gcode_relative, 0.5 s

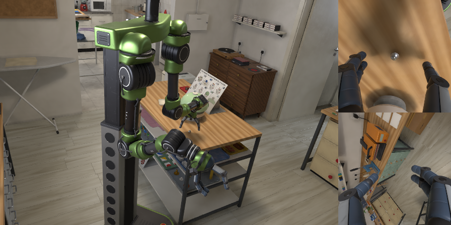R 503 -364 384, 61 -12 -78, -79 0 -62, 72, tips 0 -45 145, 12 44 147, -12 44 147. L 134 564 51, 6 2 -100, -97 -24 -6, 124, tips 0 72 146, 12 -69 147, -12 -69 147. Base. Camera 578 -1159 1093, -30 83 -47, 92 38 9

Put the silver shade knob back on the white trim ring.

T1 G91 G1 X0.0 Y0.0 Z0.0 A0.0 B0.0 C0.0 S71.9
T2 G91 G1 X0.0 Y-1.4 Z-11.9 A0.0 B0.0 C0.0 S105.1
T2 M100 (thumb) 0.0 -12.6 -0.9
T2 M100 (index) 0.0 9.6 -0.8
T2 M100 (middle) 0.0 9.2 -1.0
